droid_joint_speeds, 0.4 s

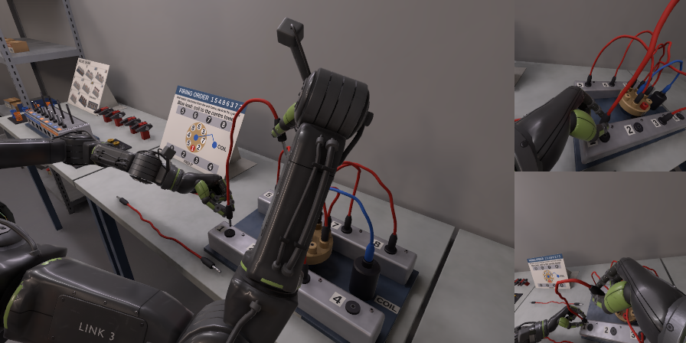R joints 58 61 -4 90 95 -89 47, 487 -356 392, 10 80 -59, 99 -13 -2, 4, tips 13 33 124, 16 58 126, 6 46 62, -10 43 56, -22 43 50. L joints 70 12 -83 99 25 -51 118, 486 -189 133, 1 -78 -63, -100 0 -2, 4, tips 15 -33 124, 16 -58 126, 6 -45 62, -10 -41 56, -22 -41 51. Torso joints 432. Base. Camera 69 -655 602, 65 57 -50, 65 -76 -2

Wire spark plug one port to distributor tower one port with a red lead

[0.02, 0.01, 0.00, -0.01, 0.01, -0.02, 0.00, 1.00, 0.000, 0.000, 0.000, 0.000, 0.000, 0.000, 0.000, 0.000, 0.000, 0.000, 0.000, 0.000, 0.000, 0.000, 0.000, 0.02, -0.01, 0.02, 0.01, 0.05, -0.03, 0.00, 1.00, 0.000, 0.000, 0.000, 0.000, 0.000, 0.000, 0.000, 0.000, 0.000, 0.001, -0.004, -0.002, -0.001, -0.004, -0.001, 0.000, 0.000, 0.000, 0.000]
